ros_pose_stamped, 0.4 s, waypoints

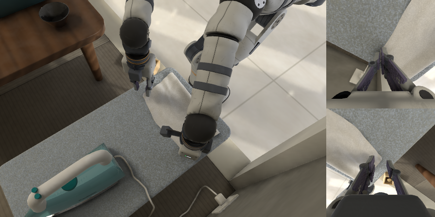R 523 80 249, -2 3 -100, 61 -79 -4, 32. L 533 329 212, -4 -2 -100, -82 -57 5, 2. Camera 725 422 879, -30 -34 -89, -80 60 4
right_pose: {position: {x: 0.5226, y: 0.0802, z: 0.2485}, orientation: {x: -0.946, y: -0.324, z: 0.006, w: 0.020}}
right_gripper: {position: 0.0316}
left_pose: {position: {x: 0.5334, y: 0.3290, z: 0.2124}, orientation: {x: 0.886, y: -0.463, z: -0.014, w: 0.021}}
left_gripper: {position: 0.0018}

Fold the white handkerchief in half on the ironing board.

right_pose: {position: {x: 0.5238, y: 0.0826, z: 0.2184}, orientation: {x: -0.946, y: -0.324, z: 0.007, w: 0.020}}
left_pose: {position: {x: 0.5333, y: 0.3291, z: 0.2084}, orientation: {x: 0.886, y: -0.463, z: -0.013, w: 0.022}}
left_gripper: {position: 0.0040}
